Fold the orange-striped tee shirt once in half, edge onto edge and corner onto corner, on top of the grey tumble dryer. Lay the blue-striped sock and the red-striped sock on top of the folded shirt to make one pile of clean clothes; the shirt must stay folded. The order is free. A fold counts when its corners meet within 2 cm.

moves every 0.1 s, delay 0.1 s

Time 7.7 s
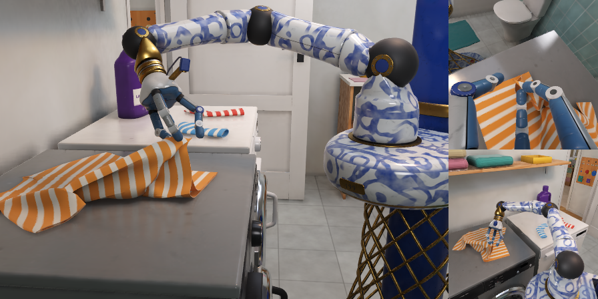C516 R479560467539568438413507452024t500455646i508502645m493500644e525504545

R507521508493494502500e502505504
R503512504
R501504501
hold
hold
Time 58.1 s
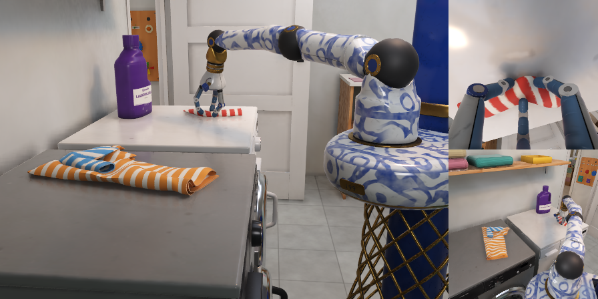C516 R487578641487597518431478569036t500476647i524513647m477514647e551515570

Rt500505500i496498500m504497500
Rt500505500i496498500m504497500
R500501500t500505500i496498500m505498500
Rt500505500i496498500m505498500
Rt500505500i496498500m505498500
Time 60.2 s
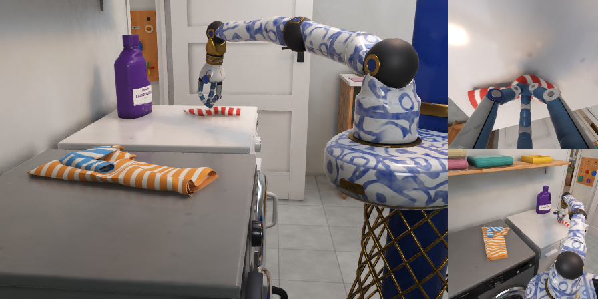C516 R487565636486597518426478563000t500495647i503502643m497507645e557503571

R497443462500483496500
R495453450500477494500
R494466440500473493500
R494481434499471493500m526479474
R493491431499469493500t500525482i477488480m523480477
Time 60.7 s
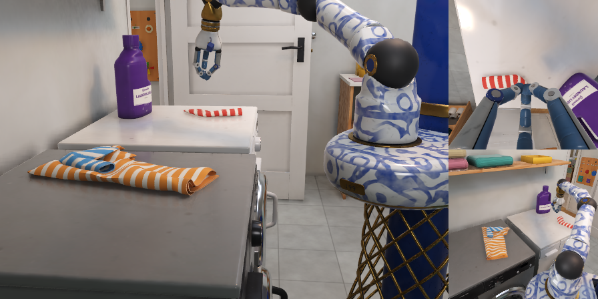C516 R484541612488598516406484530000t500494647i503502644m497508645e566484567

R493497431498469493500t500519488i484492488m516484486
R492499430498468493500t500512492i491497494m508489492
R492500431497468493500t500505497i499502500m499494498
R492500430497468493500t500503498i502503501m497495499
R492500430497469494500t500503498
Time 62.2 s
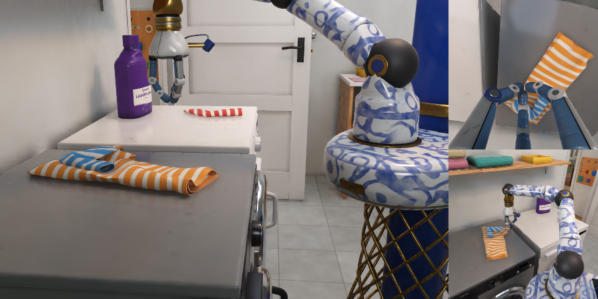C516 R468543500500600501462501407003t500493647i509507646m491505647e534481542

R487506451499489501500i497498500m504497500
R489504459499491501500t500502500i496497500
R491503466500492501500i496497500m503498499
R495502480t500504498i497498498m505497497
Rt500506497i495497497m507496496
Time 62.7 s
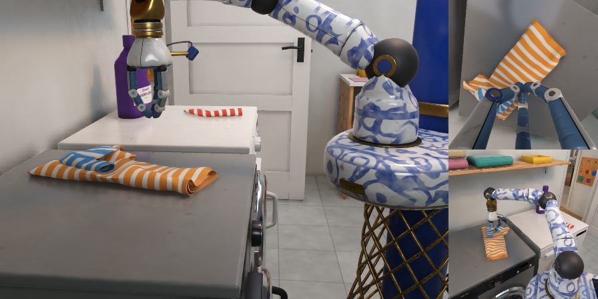C516 R462546477501600501479501402000t500493648i507504648m492503648e524484529

hold
R500499501499500500500i495497497
R500500500
R499500502t500504497
R493501512t500496499i503501499m498501498
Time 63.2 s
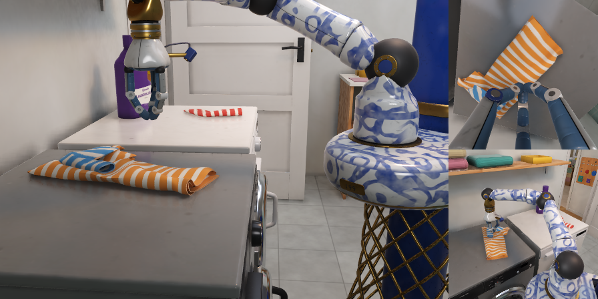C516 R462546477500600500479500402000t500493648i506504647m493503648e524485529

R486503523t500481500i515508500m484509500
R481505531t500472500i523513500m476514499
R478505535t500475500i522512500m477513500
R477505537i514508500
R477506537m494504500
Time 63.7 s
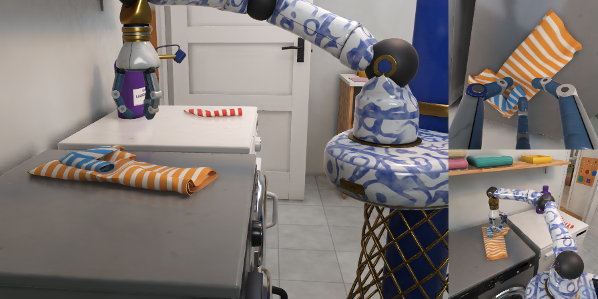C516 R453548491501600499479500402049t500466647i527516646m472516647e523489532

R478508536501500501500
R477509536501500502500
R477511536t500501500
R477514535501500502500
R477518533501500503500
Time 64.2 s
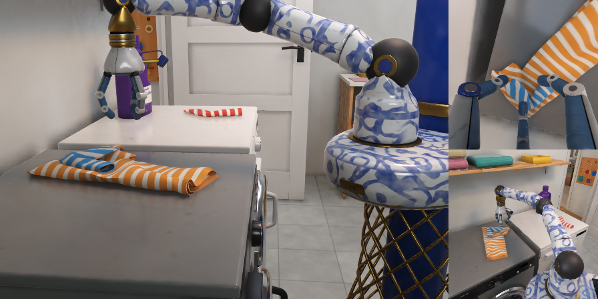C516 R441553511500600500479500402056t500463647i531518647m468518647e519497530

R478520530501500504500
R480520527501500504500
R482518522501500504500
R486515518
R490511513502500502500
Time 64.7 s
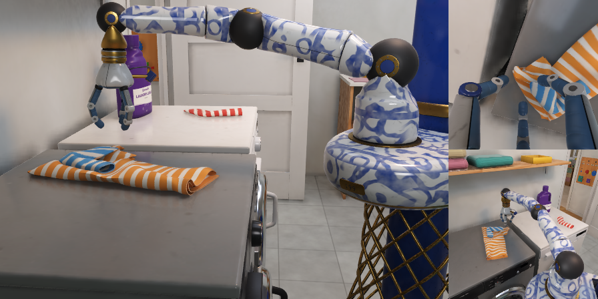C516 R430563525495600500479499402056t500464647i531518647m468518647e514507525

R494505507
R497502502
hold
hold
R500508499
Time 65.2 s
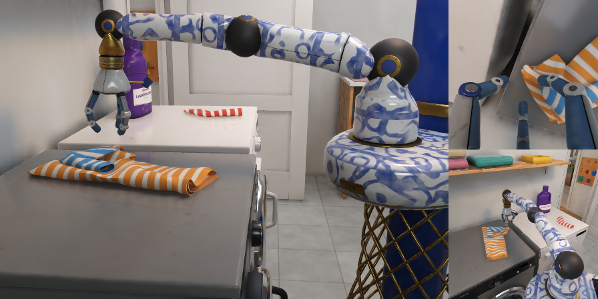C516 R428566528494600502479500402056t500464647i531518647m468518647e513509523

R500517499
R500521499
R500521498
R500518498
R500512499
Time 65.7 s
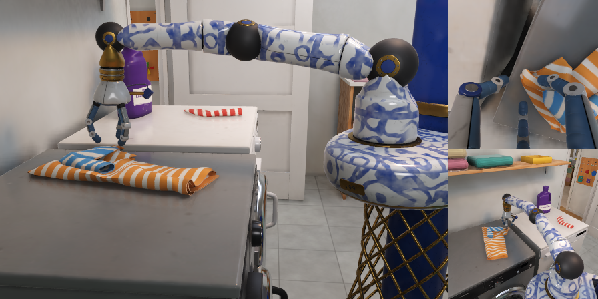C516 R428575527494600502479501402056t500464647i531518647m468518647e514512526

R500506500
R500502500
hold
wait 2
Ri492495500m509495500
Ri493496502m507496502
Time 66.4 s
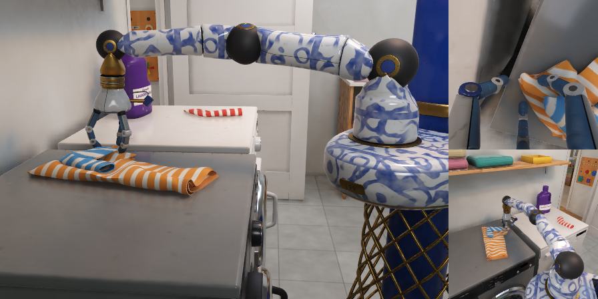C516 R428577527494600502479500402056t500464647i531518647m468518647e514513526

Ri492495501m508496501
Ri491495500m510495500
Ri489494498m511494498
Ri489494498m511494498
Ri489494498m511493497
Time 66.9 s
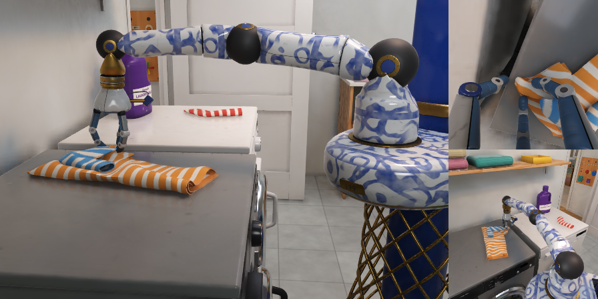C516 R428577527494600502479500402035t500464647i518511647m483510647e514513526

Ri489494497m511494497
Ri489493496m511494496
Ri490494495m509495496
Ri491495496
hold
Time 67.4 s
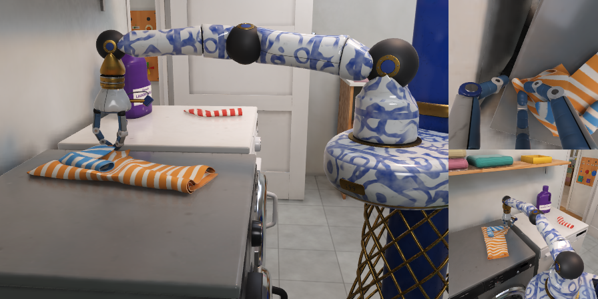C516 R428577527494600502479500402020t500464647i509503645m491502645e514513526

hold
hold
R501500500
hold
hold
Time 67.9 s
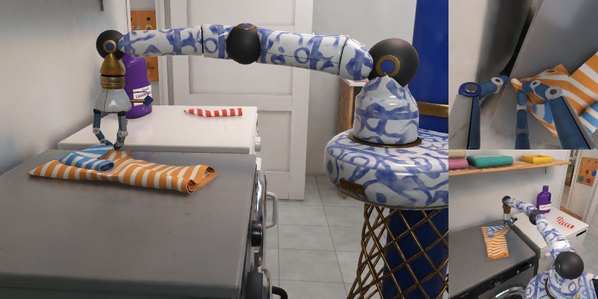C516 R428577527494600502480500402019t500464647i509501645m492501645e514513527

hold
hold
hold
hold
hold
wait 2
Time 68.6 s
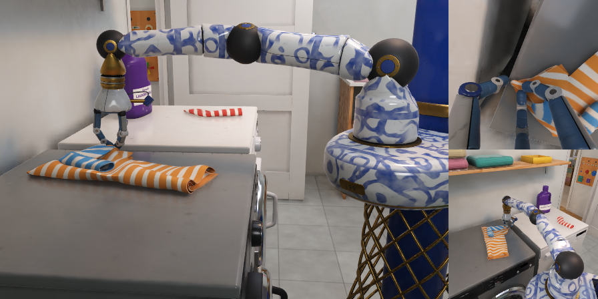C516 R428577527494600502479500402019t500464647i508501645m492501644e514513527

hold
hold
hold
hold
hold
hold
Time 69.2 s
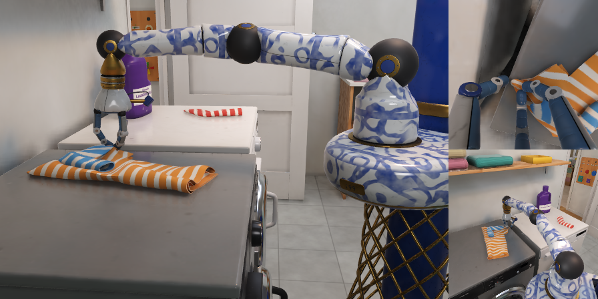C516 R428577527494600502479500402019t500464647i508501645m492501644e514513527

hold
hold
hold
R499496500500496501500
R497494500501491502500
R496495500501488502500
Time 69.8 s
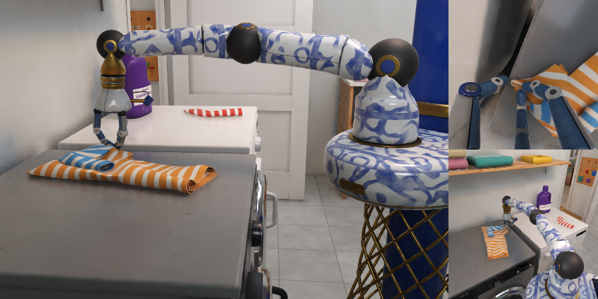C516 R428576527493600502483500401018t500464647i508501645m492501644e514512527

R496499499501487501500
R496503499502487501500
R496505500502488501500
R498504500501492501500
hold
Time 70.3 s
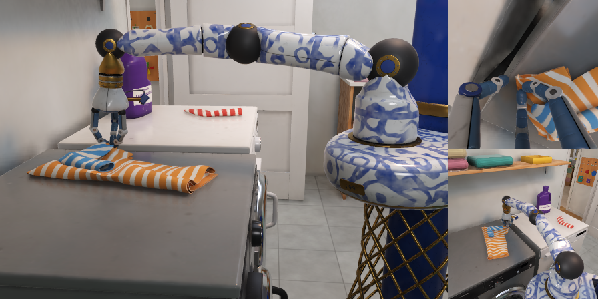C516 R426577527490600502506503400018t500464647i508501645m493501644e514513526

hold
hold
hold
hold
hold
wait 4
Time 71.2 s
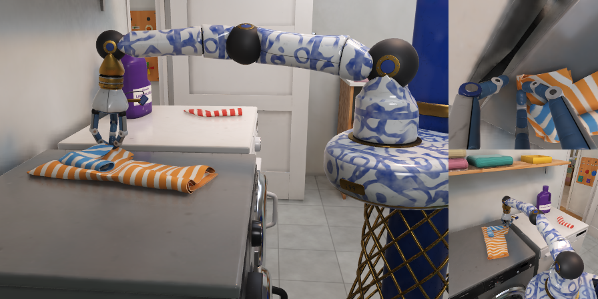C516 R426577527490599502507503400018t500464647i508501645m492500644e514513527

hold
hold
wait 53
R500494500
R500489499
R500488499
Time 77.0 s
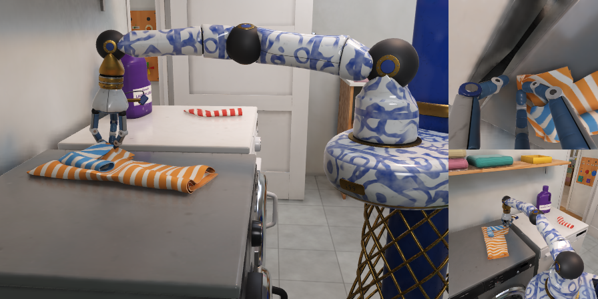C516 R426576527490599502507503400018t500464647i508502645m492500644e514512526

R500490499
R500493499
hold
hold
hold
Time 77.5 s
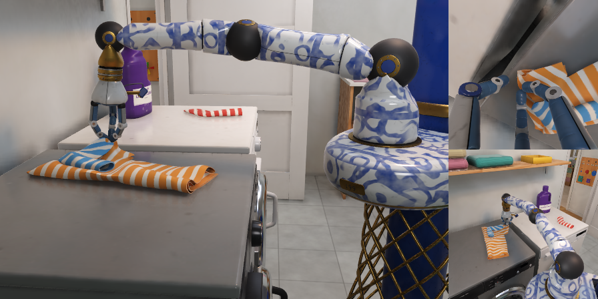C516 R426572527490599502507503400018t500464647i508502645m492500644e514511525

hold
hold
hold
hold
hold
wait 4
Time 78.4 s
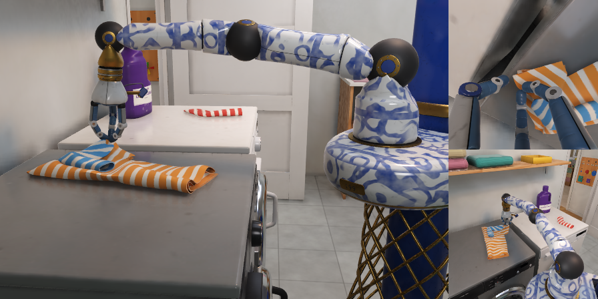C516 R426572527490599502507503400018t500464647i508502645m492500644e514511525

hold
hold
hold
hold
hold
hold
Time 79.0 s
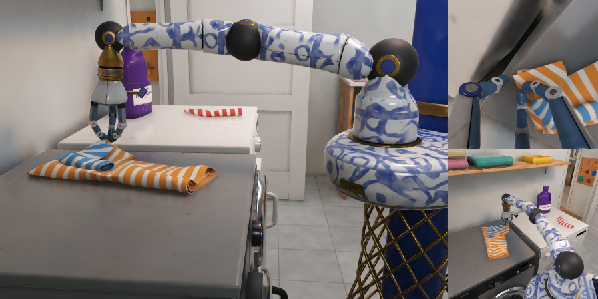C516 R426572527490599502507503400018t500464647i508502645m492500644e514511525

hold
hold
hold
hold
hold
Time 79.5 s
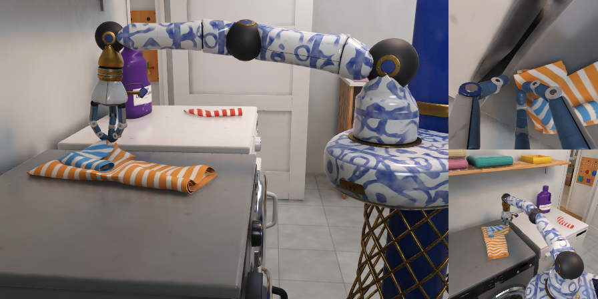C516 R426572527490599502507503400018t500464647i508502645m492500644e514511525

hold
hold
hold
hold
hold
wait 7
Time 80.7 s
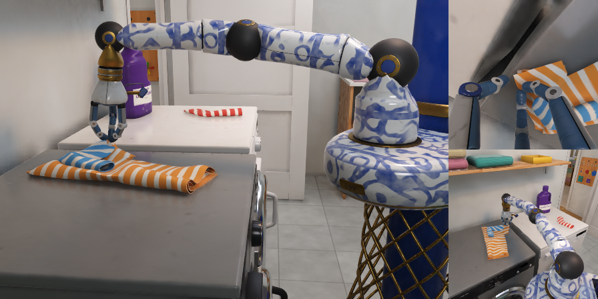C516 R426572527490599502507503400018t500464647i508502645m492500644e514511525

hold
hold
hold
hold
hold
hold
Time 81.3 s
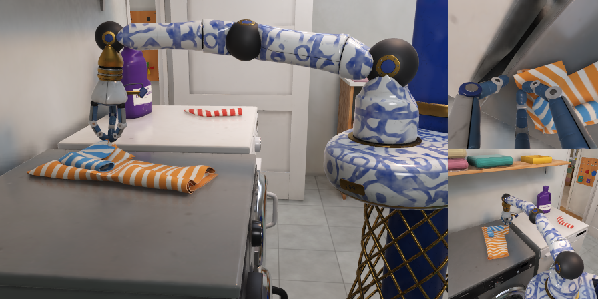C516 R426572527490599502507503400018t500464647i508502645m492500644e514511525

hold
hold
hold
hold
hold
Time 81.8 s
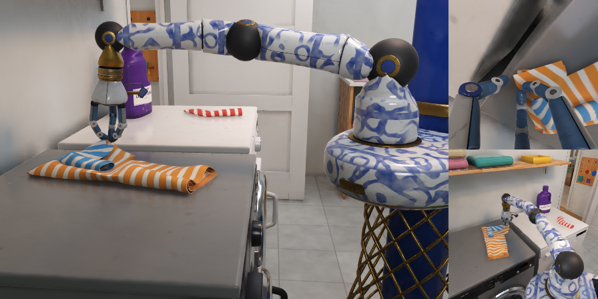C516 R426572527490599502507503400018t500464647i508502645m492500644e514511525

hold
hold
hold
hold
hold
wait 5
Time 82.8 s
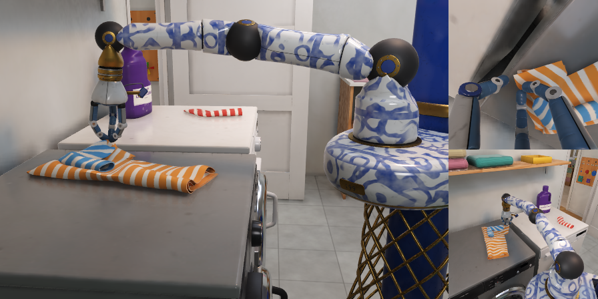C516 R426572527490599502507503400018t500464647i508502645m492500644e514511525

hold
hold
hold
hold
hold
hold
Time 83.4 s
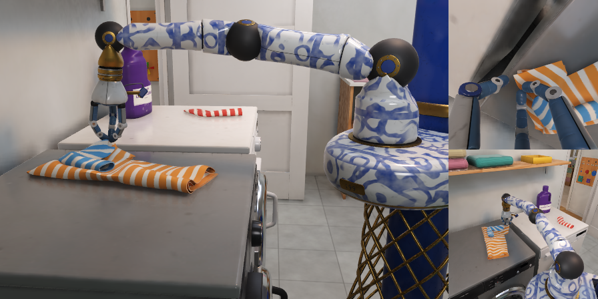C516 R426572527490599502507503400018t500464647i508502645m492500644e514511525

hold
hold
hold
hold
hold
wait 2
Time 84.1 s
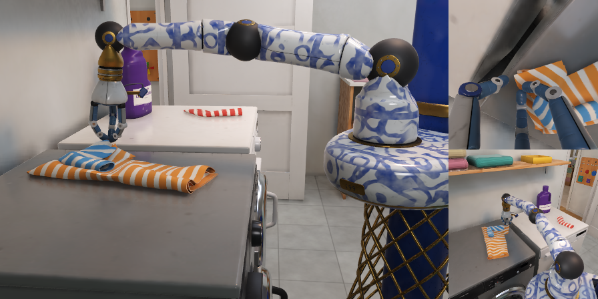C516 R426572527490599502507503400018t500464647i508502645m492500644e514511525

hold
hold
hold
hold
hold
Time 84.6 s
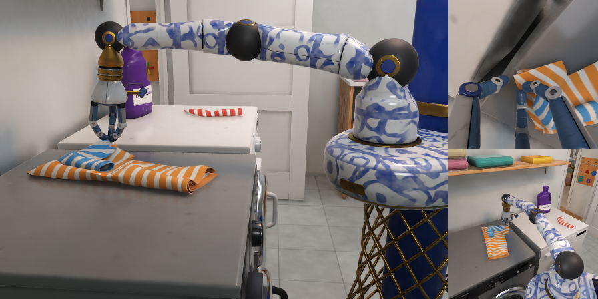C516 R426572527490599502507503400018t500464647i508502645m492500644e514511525

hold
hold
hold
R500503499
R500507499
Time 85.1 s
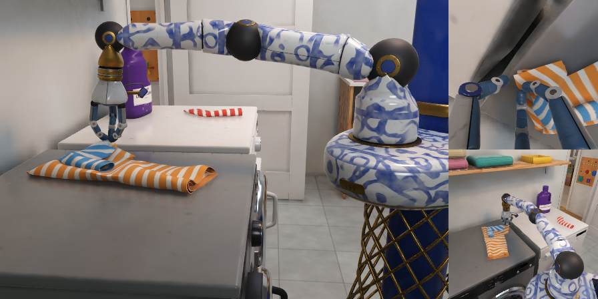C516 R426572527490599502507503400018t500464647i508502645m492500644e514511526

R499508499
R499506499
R500504499
hold
hold
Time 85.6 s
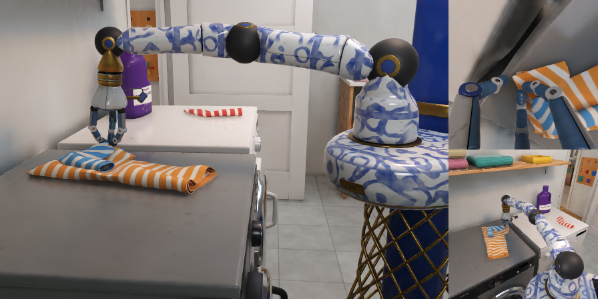C516 R426575526490599502507503400018t500464647i508502645m492500644e514513526

hold
Ri506506500m494508501
hold
Ri507506500m493507501
Ri509506502m490506502
Ri510506502m490506502
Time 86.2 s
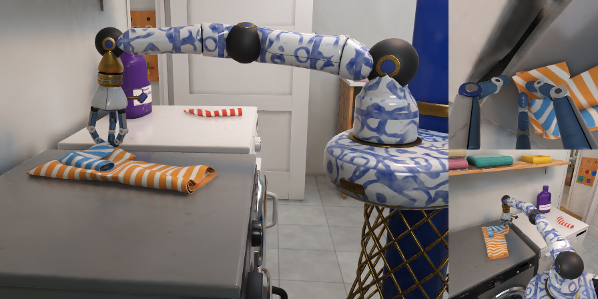C516 R426575526490599502507503400029t500464647i514507645m486508645e514513526

hold
hold
hold
Ri501501500
hold
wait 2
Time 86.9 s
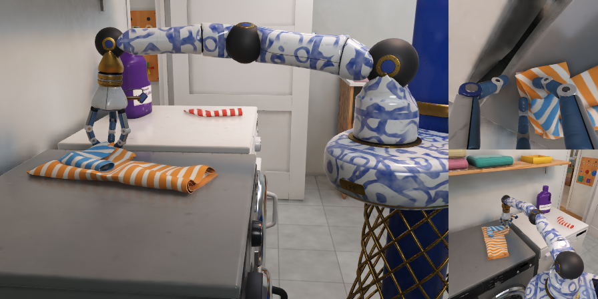C516 R426575526490599502507503400043t500464647i523513647m478513647e514513526

R500490500
R501480500
R503474502
R504474504500500499500
R505477505
R506482504500500498500
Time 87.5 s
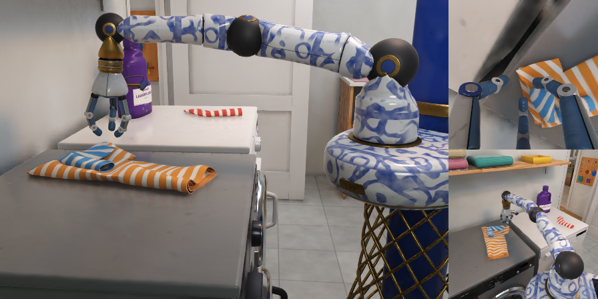C516 R427565527490600502507503400043t500464647i523513647m477513647e514507525

R504490503
R501496500
hold
hold
R510498515499504500500t500503500i506503500m494504500
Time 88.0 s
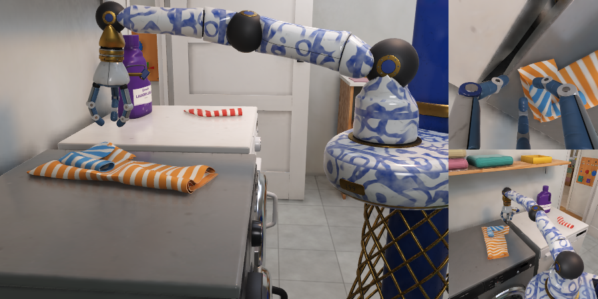C516 R428561528492600502507503400043t500464647i523513647m477513647e514506524

R520496532499510499500t500497500i511506500m489506500
R529493548498514498500t500491500i515509500m485509500
R533492554498516497500t500490500
R536492559498518497500
R538492561498519497500
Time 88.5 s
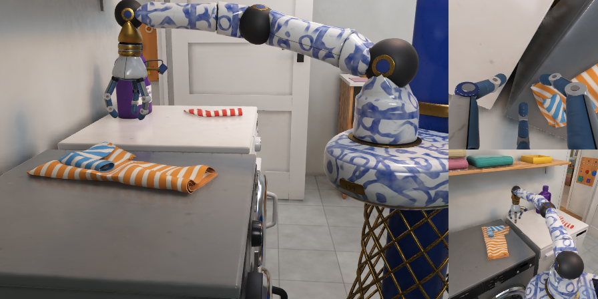C516 R441558549495600501485501401070t500456647i537521647m463522647e527501545

R537493561499519498500
R536495562500519499500m499500500
R533498563501519501500
R531501564501519503500
R529505565502518505500
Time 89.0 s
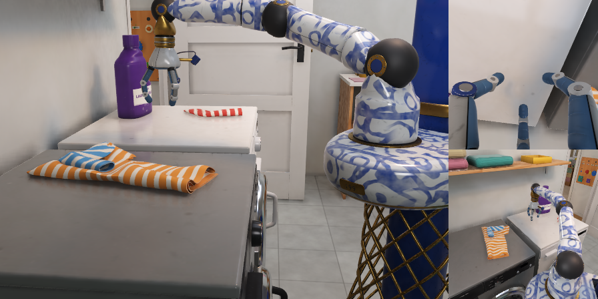C516 R460556583495600502451499413073t500455647i539522647m462522647e542499560

R527508567503518507500
R525510566504518508500
R523512564504518509500
R520511559503517510500
R517510553503515510500
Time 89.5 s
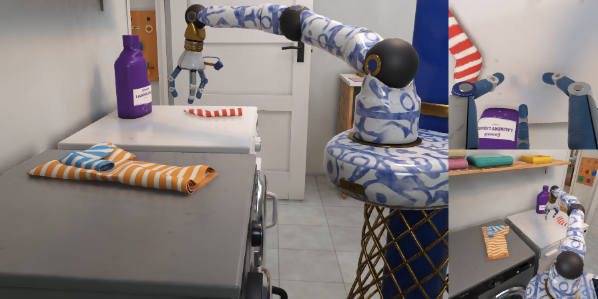C516 R473561618483598510426494433073t500455647i539522647m461522647e553504569

R514509546503513509500
R512508540502511508500
R510506533501508507500
R507505525501506505500
R503502513
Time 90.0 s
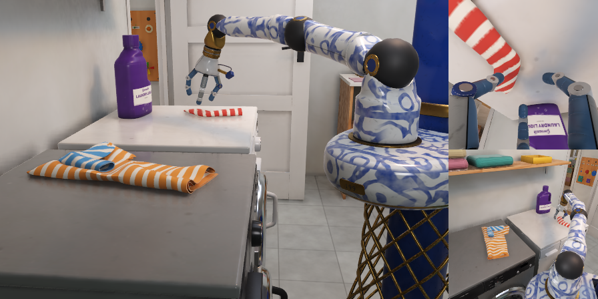C516 R480565640472595516415484450073t500455647i539522647m461522647e554511571

R500501504501502501500
hold
hold
R503508506501501501500
R507518512502502503500
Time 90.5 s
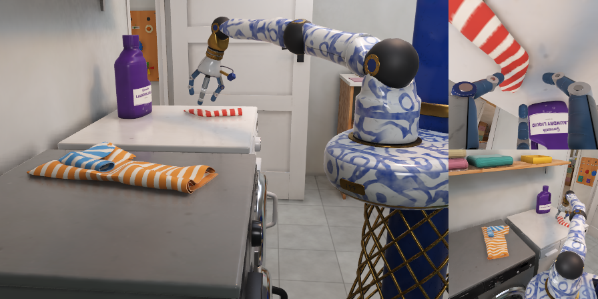C516 R481566642471594518414483452073t500455647i539522647m461522647e555512571

R508523512502502503500
R506524509502502502500
R503520505
R501515502
R500508500
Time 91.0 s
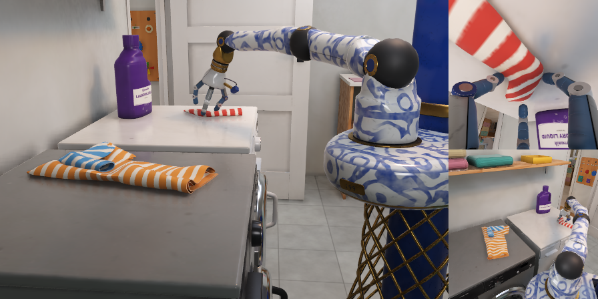C516 R484577647468592522413481454073t500455647i539522647m461522647e559516574

hold
Rt500499500
hold
R499503500500500501500t500511500i491494500
Rt500514502i491494502
Rt500512502i493495502
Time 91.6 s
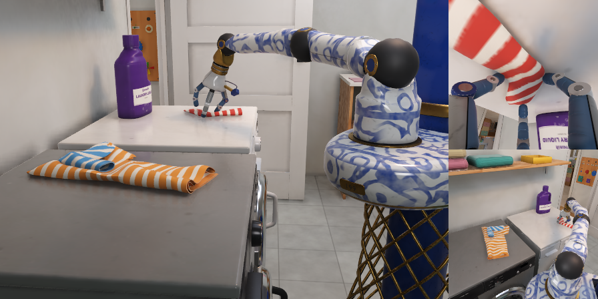C516 R484578647468592522413481454067t500460647i535521647m461522647e560517575

Rt500502502i500500502
Rt500495502i505504502
Ri507506501
Rt500493502i508508501
hold
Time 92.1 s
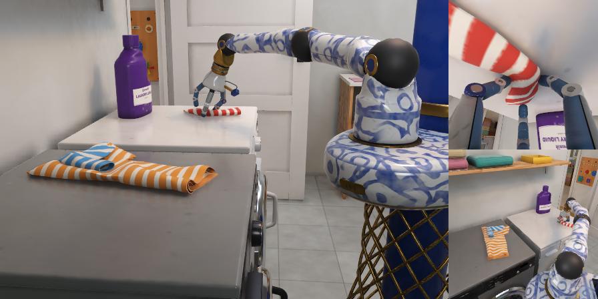C516 R484578647468592522413481454061t500468649i532521649m461522647e560516575

hold
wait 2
R500502501
R500500501
hold
Rt500498501i498498501
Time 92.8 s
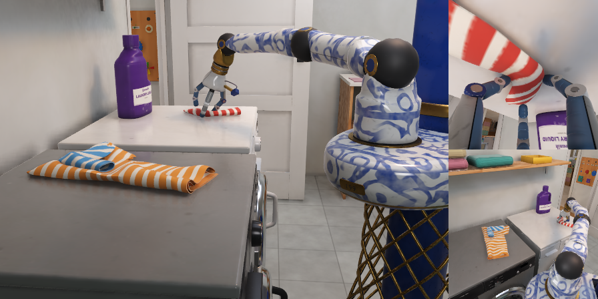C516 R483577647468592522413481454067t500465650i537526649m461522647e560516574

Rt500502501i496497501
R500501500t500506501i495496501
Rt500507500
Rt500506500i496497500
Rt500506500i496497500
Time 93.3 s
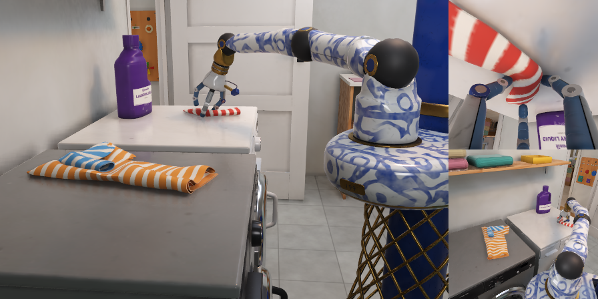C516 R484577647468592522413481454059t500472650i532523650m461522647e560516575

hold
Rt500515496i506499497
Rt500521493i497494497
Rt500521493i494492501
Ri491493500
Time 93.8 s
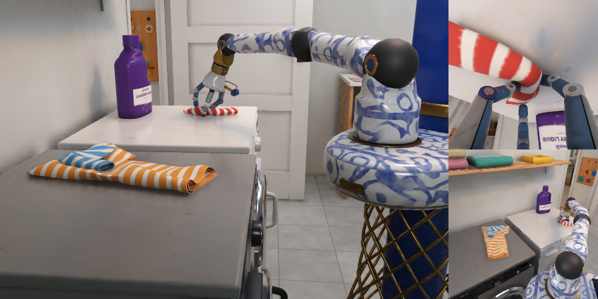C516 R483578647468592522413481454041t500493645i529517648m461522647e560516575

Ri490494499
Ri487492497
Ri488493497
Ri488493497
Ri488493496
